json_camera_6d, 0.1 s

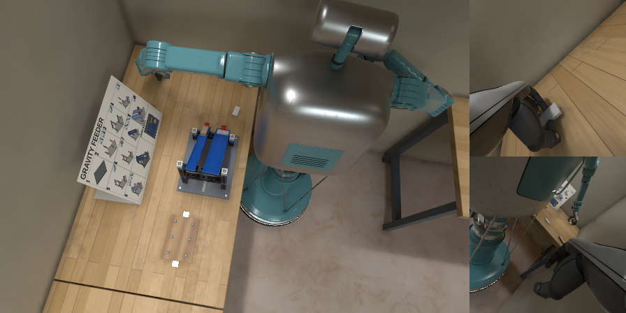R 449 -325 1380, -5 36 93, -100 -2 -4, 21, tips 15 22 125, 15 73 125, 6 43 74. L -346 -394 1498, -5 35 93, -11 93 -36, 11, tips 17 -27 106, 18 -64 107, 6 -44 69. Base. Camera 1282, 5 -36 -93
{"right": {"position": [0.449, -0.325, 1.380], "rotation": [-0.003, 0.934, -0.357, -0.999, -0.020, -0.044], "gripper": 0.021, "thumb": [0.015, 0.022, 0.125], "index": [0.015, 0.073, 0.125], "middle": [0.006, 0.043, 0.074]}, "left": {"position": [-0.346, -0.394, 1.498], "rotation": [0.992, 0.126, 0.011, -0.114, 0.927, -0.357], "gripper": 0.011, "thumb": [0.017, -0.027, 0.106], "index": [0.018, -0.064, 0.107], "middle": [0.006, -0.044, 0.069]}, "base": [0.000, 0.000, 0.000]}

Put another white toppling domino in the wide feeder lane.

{"right": {"position": [0.449, -0.325, 1.380], "rotation": [-0.003, 0.934, -0.357, -0.999, -0.020, -0.044], "gripper": 0.022, "thumb": [0.016, 0.022, 0.125], "index": [0.015, 0.073, 0.125], "middle": [0.006, 0.043, 0.074]}, "left": {"position": [-0.325, -0.378, 1.493], "rotation": [0.992, 0.126, 0.007, -0.115, 0.927, -0.358], "gripper": 0.010, "thumb": [0.017, -0.027, 0.106], "index": [0.018, -0.062, 0.107], "middle": [0.006, -0.044, 0.069]}, "base": [0.000, 0.000, 0.000]}
